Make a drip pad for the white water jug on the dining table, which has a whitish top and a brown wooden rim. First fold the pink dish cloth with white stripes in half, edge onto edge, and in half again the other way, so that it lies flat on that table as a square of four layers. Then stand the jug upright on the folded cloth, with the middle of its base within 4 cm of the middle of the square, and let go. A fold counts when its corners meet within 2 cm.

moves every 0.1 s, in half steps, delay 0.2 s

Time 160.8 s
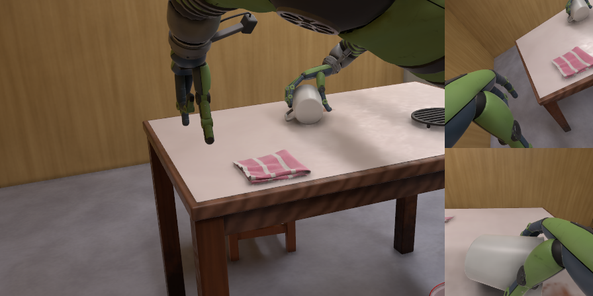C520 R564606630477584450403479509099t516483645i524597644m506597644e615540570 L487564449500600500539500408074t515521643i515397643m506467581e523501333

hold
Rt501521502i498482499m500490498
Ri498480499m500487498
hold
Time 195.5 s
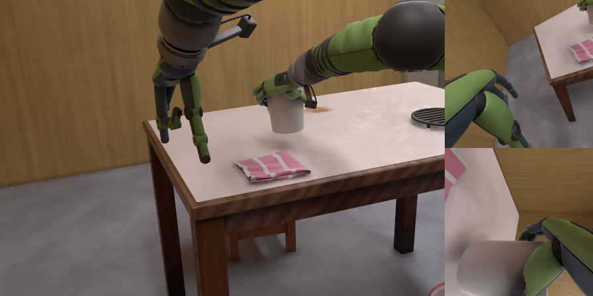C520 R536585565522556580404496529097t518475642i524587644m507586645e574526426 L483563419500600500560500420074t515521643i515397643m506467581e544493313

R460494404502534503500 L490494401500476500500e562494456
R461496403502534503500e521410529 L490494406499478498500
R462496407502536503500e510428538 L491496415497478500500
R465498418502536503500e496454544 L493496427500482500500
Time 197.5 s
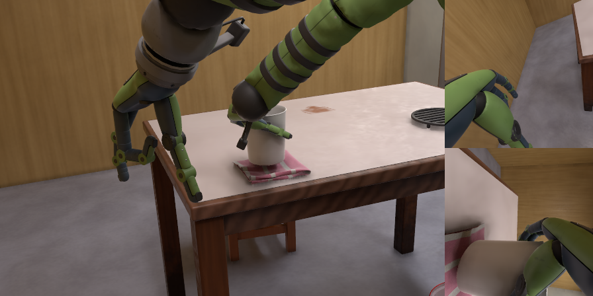C520 R522590527553554565428490568097t518475642i524587644m507586645e577503435 L479562387500600500579500439074t515521643i515397643m506467581e563491301

hold
hold
hold
hold
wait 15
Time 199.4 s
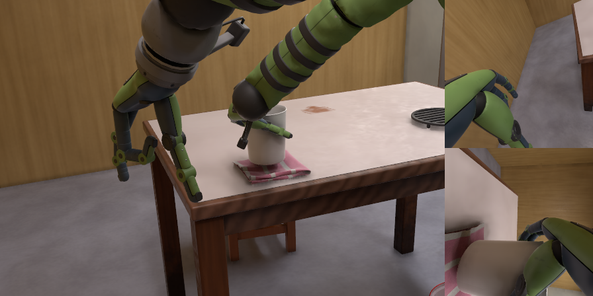C520 R522590528553554565428490568097t518475642i524587644m507586645e577503435 L479562387500600500579500439074t515521643i515397643m506467581e563491301

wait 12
R503502500
R503506500
R503510500
R502512499
R502512499
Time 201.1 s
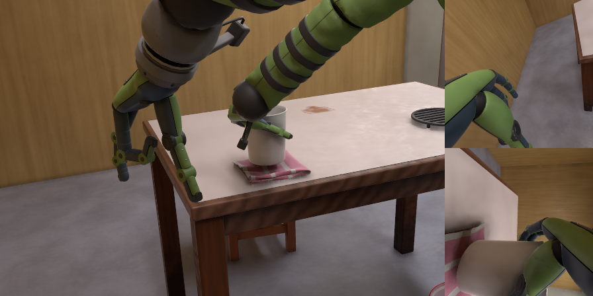C520 R522591528553554565427490568097t518475642i524587644m507586645e577504435 L479562387500600500579500439074t515521643i515397643m506467581e563491301

R503512500
R503512500
R503512500
R503510500
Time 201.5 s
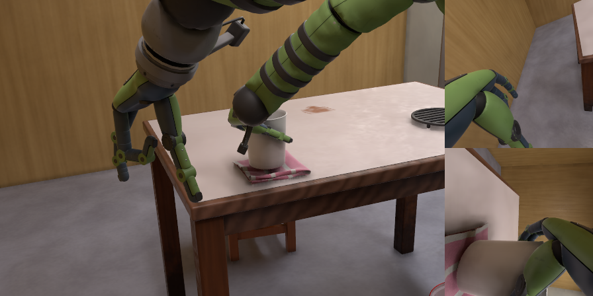C520 R522593527553554565428490568097t518475642i524587644m507586645e576505435 L479562387500600500579500439074t515521643i515397643m506467581e563490301

R501506502
R501506502
R503506500
R503506500
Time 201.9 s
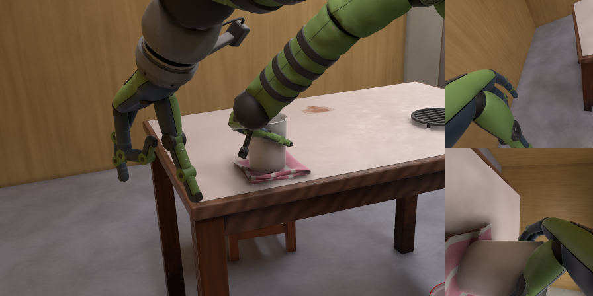C520 R522595527553554565427490568097t518475642i524587644m507586645e576506436 L479562387500600500579500439074t515521643i515397643m506467581e563490301

R503504500
hold
R503498500
hold
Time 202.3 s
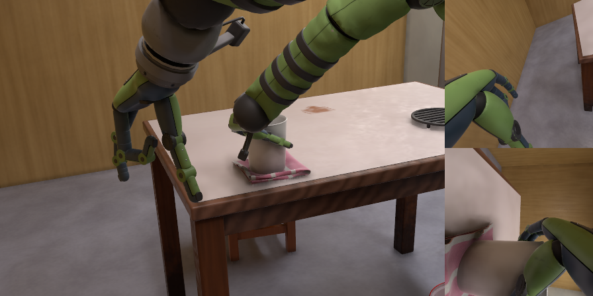C520 R522596527553554565428490568097t517475642i524587644m507586645e575507436 L479562387500600500579500439074t515521643i515397643m506467581e563490301

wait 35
Rt500507502i500497500m500491498
Rt500501501i500499500m500498500
Rt500502498i500501500m500501500
Rt501503500
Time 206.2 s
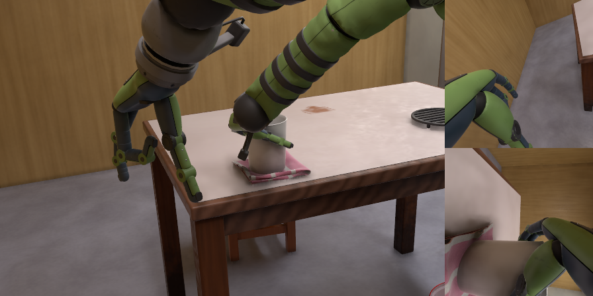C520 R522596527553554565428490568104t517470640i525589644m507589645e575506436 L479562387500600500579500439074t515521643i515397643m506467581e563490301

Rt501503500i499500500m500500499
R503500500t501502500i499500500m500499499
Rt500499500i500510500m500509499
Rt499496500i500515500m500518499
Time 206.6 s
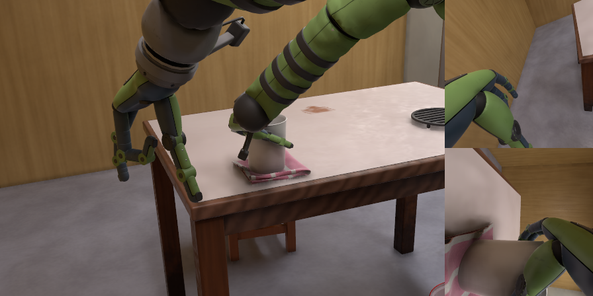C520 R522596527553554565428490568102t517473640i524590644m507590645e575507436 L479562387500600500579500439074t515521643i515397643m506467581e563491301

Rt498499501i499518500m499519499
hold
Rt499502501
hold
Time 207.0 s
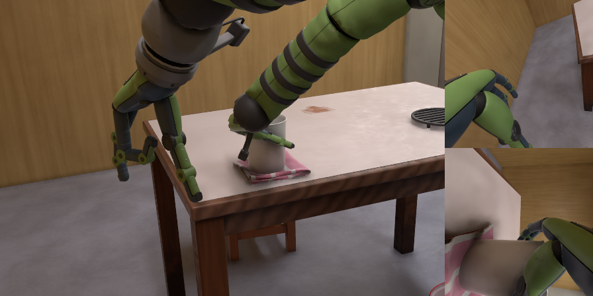C520 R522596527553554565428490568118t516471640i523610644m506610644e575507435 L479562387500600500579500439074t515521643i515397643m506467581e563490301

hold
R504498499
R506498498
R506498495
R501494492
R492486483
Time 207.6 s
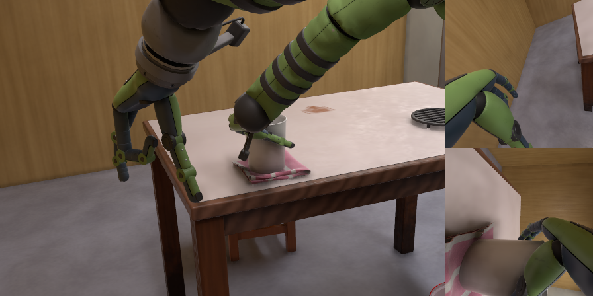C520 R522596527553554565427490568118t516472641i523611644m506611644e576506435 L479562387500600500579500439074t515521643i515397643m506467581e563490301

R480474472
R468462456e509488495
R458450444
R452438436
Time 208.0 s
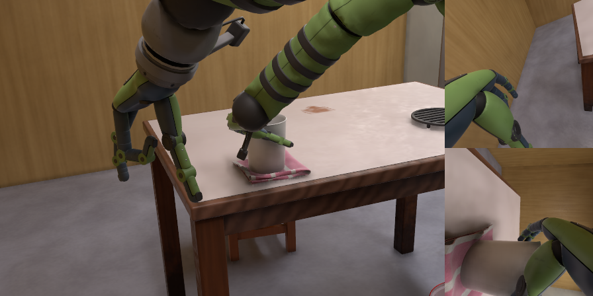C520 R520593523553554565428490568118t516472641i523611644m506611644e577504435 L479562387500600500579500439074t515521643i515397643m506467581e563490301

R452426436
R456416441e512476503
R461414447e511480501
R466418453e508484501
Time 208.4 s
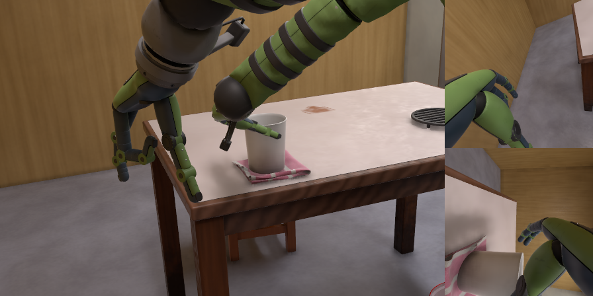C520 R511582512553554565427490568118t516472641i523611644m506611644e579500436 L479562387500600500579500439074t515521643i515397643m506467581e563490301

R470430462e505484509
R478444472e502482519
R485458481e499484524
R493476491
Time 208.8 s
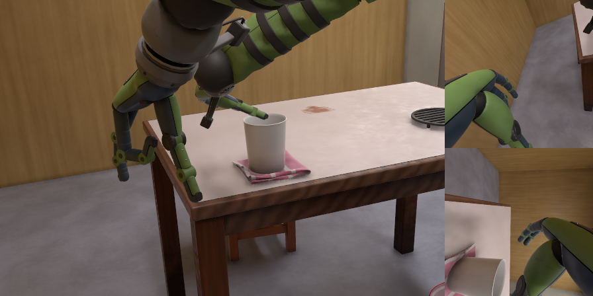C520 R505569504553554565427490568118t516472641i523611644m506611644e580497437 L479562387500600500579500439074t515521643i515397643m506467581e563490301

hold
hold
R503498500
hold
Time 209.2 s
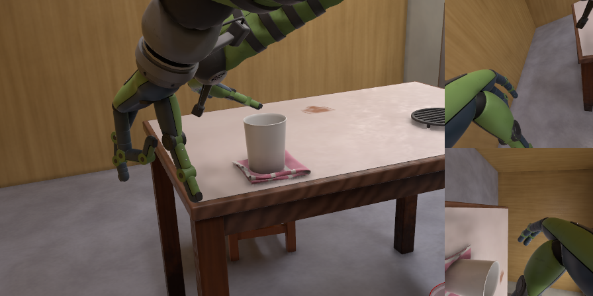C520 R503565502553554565428490568118t516472641i523611644m506611644e580496439 L479562387500600500579500439074t515521643i515397643m506467581e563491301

hold
hold
hold
hold
